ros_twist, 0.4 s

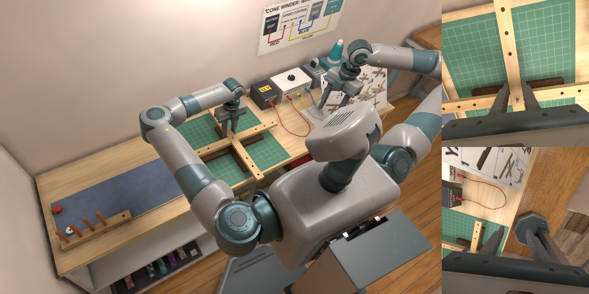R 407 -351 249, -3 14 -99, -97 -25 0, 60. L 593 -10 73, 0 0 -100, 5 -100 0, 32. Base. Camera -155 410 1101, 54 -27 -80, -42 -90 3

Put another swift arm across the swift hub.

right_twist: {linear: {x: -0.001, y: 0.000, z: 0.000}, angular: {x: 0.00, y: 0.00, z: 0.00}}
right_gripper: {position: 0.060}
left_twist: {linear: {x: 0.001, y: 0.001, z: -0.007}, angular: {x: 0.00, y: 0.00, z: 0.00}}
left_gripper: {position: 0.000}
cmd_vel: {linear: {x: 0.000, y: 0.000}, angular: {z: 0.000}}
